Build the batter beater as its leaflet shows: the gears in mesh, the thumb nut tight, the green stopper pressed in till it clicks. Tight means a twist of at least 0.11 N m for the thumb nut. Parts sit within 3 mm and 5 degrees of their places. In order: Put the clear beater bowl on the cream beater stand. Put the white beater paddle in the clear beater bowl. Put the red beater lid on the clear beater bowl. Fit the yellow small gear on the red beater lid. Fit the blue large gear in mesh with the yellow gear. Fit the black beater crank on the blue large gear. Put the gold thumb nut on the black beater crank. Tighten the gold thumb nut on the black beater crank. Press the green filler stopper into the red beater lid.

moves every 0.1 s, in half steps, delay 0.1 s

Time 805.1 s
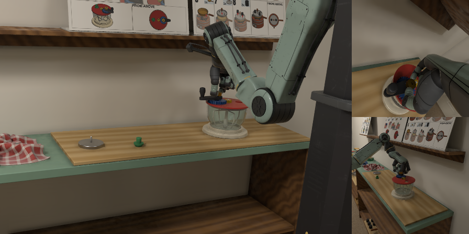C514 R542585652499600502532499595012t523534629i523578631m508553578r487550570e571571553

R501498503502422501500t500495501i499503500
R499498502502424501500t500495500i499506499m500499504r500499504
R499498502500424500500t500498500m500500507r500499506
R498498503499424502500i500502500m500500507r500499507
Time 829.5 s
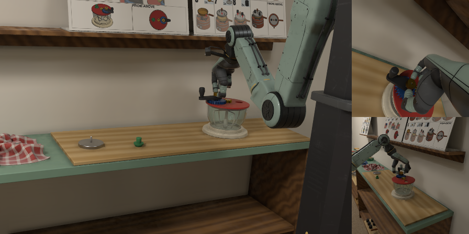C514 R541585652499600500470499595019t522529629i523582630m508553579r487549571e576572552

R501500503501426503500i500501501m500500507r500499507
R499500502499426502500t500502500i500499501m499500509r500500507
R498498503500422500500t500505500i500496501
R498498503500420500500i500495500r500500502
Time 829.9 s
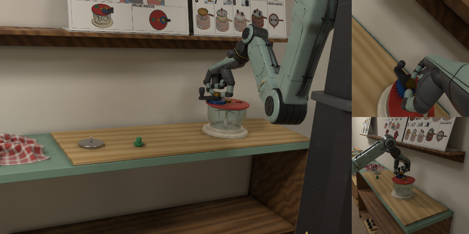C514 R540585652499600500423499564016t522531629i523581631m508552589r487549579e579570560

R501498503499432502500i501495500
R501498503499464502500t500502500
R500498500499504502500i500499500
R501498498499546502500t500499499i500498499
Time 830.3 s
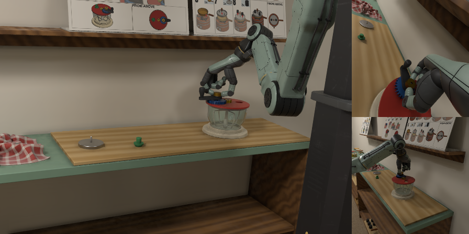C514 R540585652498600499409499540012t522534629i523578631m507552590r487548580e579567567

R502500497500572500500t501502498i501495497m501500497r500500497
R502500497500580500500t501505497i501492496m501500496r500500496
R501498498500578500500i501493497m500500496
R501498498501574498500t501506498i501493498m500500496r500500497
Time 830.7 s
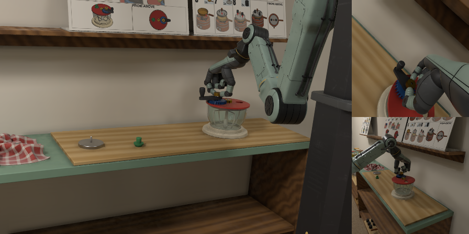C514 R540585652497600499444499583010t522535628i524576630m508552586r487548576e578571556

R499498497501574498500i501493498m500500496r500500497
R499498497503574499500m500500496r500500497
R499500497501574498500m500500496r500501497
R498500499501576498500m500500496r500501497
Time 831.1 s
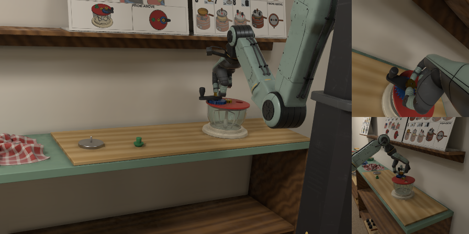C514 R541585652498600501497499600010t522535628i523576630m508552580r487549572e574572552

R498500499500578500500
R498500499498578499500m500501497r500501497
R498500499499562497500t501503499i501496499m500501500r500500499
R498500499499532497500t499500500i500499500m500500502r500500501
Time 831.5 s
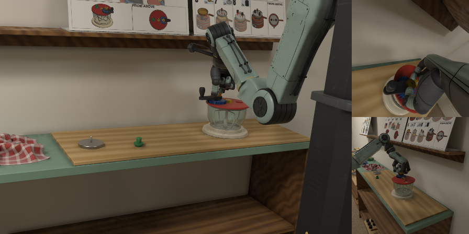C514 R542585652498600502545499589010t522535628i523576630m508553577r487550569e569570555

Rt500499500i500501500m500499502
hold
R500500500500500500500t501499500i500501500
Rt500498500
Rt500495500i499504499
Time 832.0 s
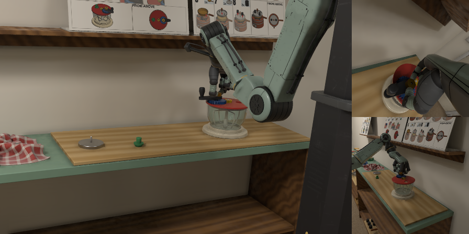C514 R542585652499600502552499585013t522534628i523579631m508552579r487550570e567569557

Rt500495500i499505499
Rt500498500m500500502r500499502
Ri500501500m500500506r500499505
R500500500500482500500m500500507r500499506
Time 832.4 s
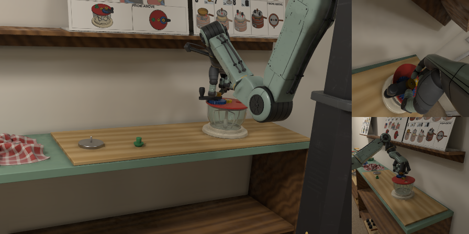C514 R542585652499600502552499585019t522529628i523583630m508552580r487549572e567569557

R501500503500450500500m500500507r500500506
R502500501500428500500
R502498501500422500500m500501503r500500502
R502498501502422501500
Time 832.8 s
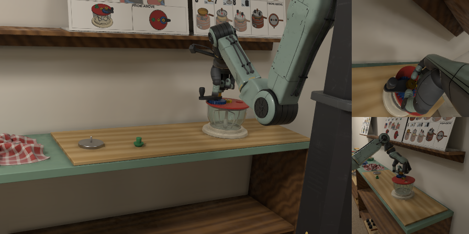C514 R541585652499600501515499599019t522529628i523583630m508552588r487549579e573571553

R501500503502424501500r500500501
R501500503501426503500
R501498503499426502500t500504500i500497500
R501500503499424502500t500505500i500496500
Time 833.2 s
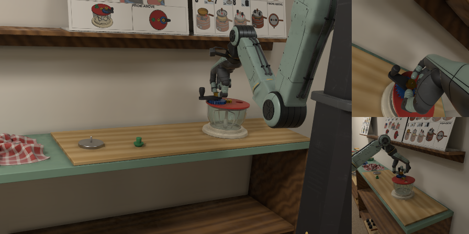C514 R540585652499600501466499594019t522529628i523583630m508553589r487549580e576571553

R498500503501434503500i500495500
R499500502501466503500i500496500
R500500500500504500500t500497500i500500501
R501500498500542500500t500500499i500498499m500500499r500500499
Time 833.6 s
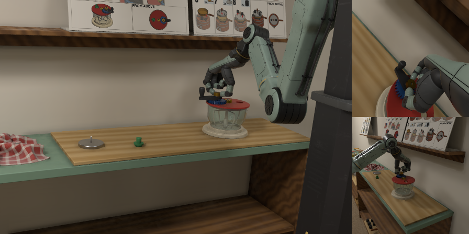C514 R540585652498600500429498570013t522534629i523578630m508553589r487549580e578570559

R502500497500566500500t501503499i501496498m500499496r500500496
R502500497500574500500t501506498i501494497
R501498498500574500500m500500496r500500496
R500500500500576500500t501506498i501493498m500500496r500500497
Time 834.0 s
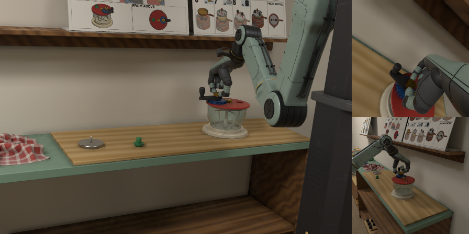C514 R541585652498600500464499593011t522534628i524577630m508552586r487549576e577571553

R500500500501576498500m500500496r500500497
R501500498501578498500t501506498m500500496r500500497
R501500498500580500500m500500496r500501497
R501500498498572499500t500504499i501495499m500500498r500500498
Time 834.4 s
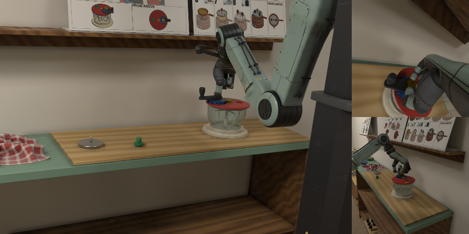C514 R542585652498600502528499596010t523535628i524576630m508552580r487549572e570570555

R500500500499544497500t500501500i500499500m500500501r500500501
R500498500499508497500t500499500i500501500m500500503
R500500500498464499500r500500502
R502500501500432500500t500499499i500500499
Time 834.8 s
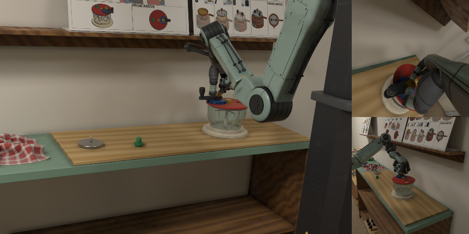C514 R542585652499600502548498588012t522534629i523578631m508552581r487549572e569570556

R502500501500422500500t500498499i500501499
R501500503500422500500t500496501i500503500
R498500503501422503500t500496500i500504499
R499500502501422503500t499498500i499503500m500500502r500500501
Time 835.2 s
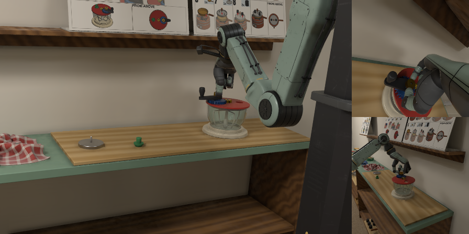C514 R541585653499600501493499600016t523531628i523580630m508552582r487549573e575571552

R499500502502424501500t500504500i500497500m500500508r500499507
R499498502502424501500i500496501
R499498502499428502500i500496501
R501498503499456502500t500503500i500496500
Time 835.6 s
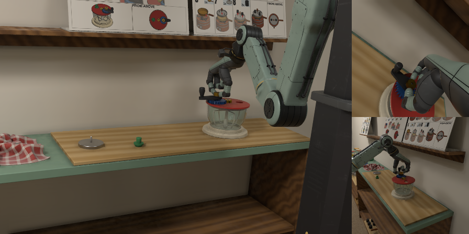C514 R540585652499600500440499580013t522533628i523579630m508552589r487548579e578570557

R500500500499492502500t500501500i500501500
R499500497499530502500t500500499i501498499m500500499r500500499
R499500497500560500500t500503498i501495497m500500496r500500497
R499500497500572500500t500505498i501492497r500500496
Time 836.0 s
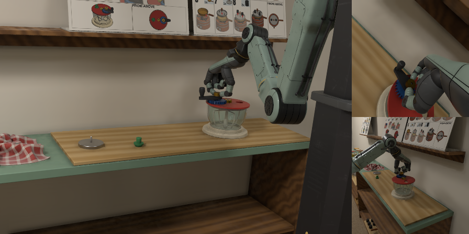C514 R540585652498600499443499582012t522534628i524578630m508552589r487548579e577571555

R501498498502576501500m500500496r500500496
R503498499503576499500t501506498i501493498m500500496r500500496
R501500498501576498500m500500496r500500497
R501500498499578497500i501493498m500500496r500500497
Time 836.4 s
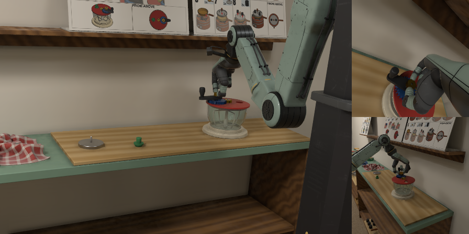C514 R541585653498600501496499600010t522535628i524576630m508552583r487548574e574571552

R501500498498580499500m500500496r500501497
R501500498500576500500t500505498i501494498m500500498r500500498
R500498500501548498500t500502499i500498499m500500501r500500501
R500498500t500499500i500501500m500500503
